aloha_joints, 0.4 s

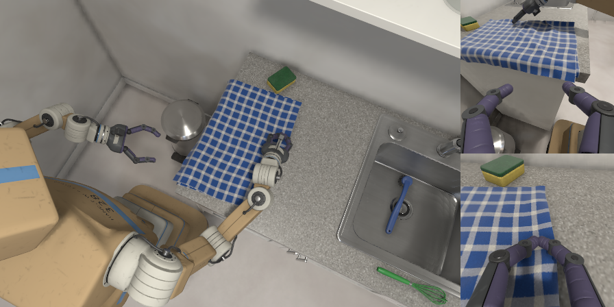R joints 17 12 20 90 -34 -49 108, 571 -404 924, 82 0 -57, 0 -100 0, 0, tips 0 -5 146, 0 6 148. L joints 22 24 -42 122 -51 -32 141, 326 -29 975, 30 -83 -47, -94 -34 0, 72, tips 0 45 146, 0 -44 147. Torso joints 556. Camera 142 -389 1956, 27 12 -96, 43 -90 1
[0.382, 0.415, -0.731, 2.128, -0.888, -0.559, 2.469, 0.57, 0.000, 0.045, 0.146, 0.000, -0.044, 0.147, 0.289, 0.209, 0.347, 1.573, -0.599, -0.859, 1.892, 0.00, 0.000, -0.005, 0.146, 0.000, 0.006, 0.148, 0.556]

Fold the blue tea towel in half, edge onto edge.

[0.383, 0.414, -0.731, 2.128, -0.889, -0.559, 2.470, 0.58, 0.000, 0.045, 0.146, 0.000, -0.044, 0.147, 0.301, 0.239, 0.398, 1.534, -0.662, -0.836, 1.904, 0.00, 0.000, 0.006, 0.141, 0.000, -0.010, 0.139, 0.556]
